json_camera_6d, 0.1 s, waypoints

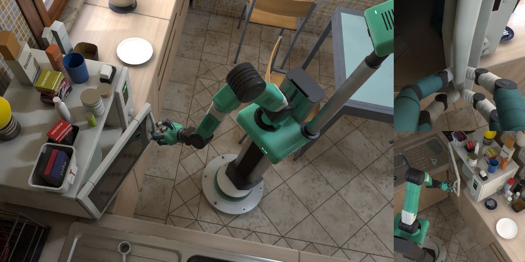R -180 6 1330, -79 -7 61, 42 -78 46, 4, tips 19 -10 146, 18 10 146, -18 9 147, -18 -8 146. Camera 1368, 10 -46 -88
{"arm": {"position": [-0.180, 0.006, 1.330], "rotation": [-0.449, -0.620, -0.643, 0.424, -0.782, 0.457], "gripper": 0.004, "thumb": [0.019, -0.010, 0.146], "index": [0.018, 0.010, 0.146], "middle": [-0.018, 0.009, 0.147], "ring": [-0.018, -0.008, 0.146]}}

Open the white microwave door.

{"arm": {"position": [-0.138, 0.035, 1.318], "rotation": [-0.432, -0.630, -0.645, 0.442, -0.772, 0.458], "gripper": 0.000, "thumb": [0.018, 0.013, 0.133], "index": [0.018, -0.022, 0.125], "middle": [-0.018, -0.025, 0.125], "ring": [-0.018, 0.025, 0.125]}}
